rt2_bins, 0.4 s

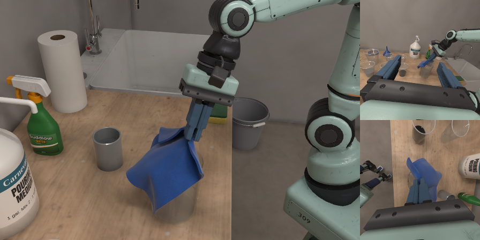R 310 -266 227, 38 6 -92, 80 -52 30, 5. L 230 76 378, 54 -84 -7, -84 -54 1, 94. Camera 666 134 643, -51 -63 -59, -79 61 3

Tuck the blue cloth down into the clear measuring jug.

0 110 138 109 128 128 128 236 128 128 128 128 128 128 0
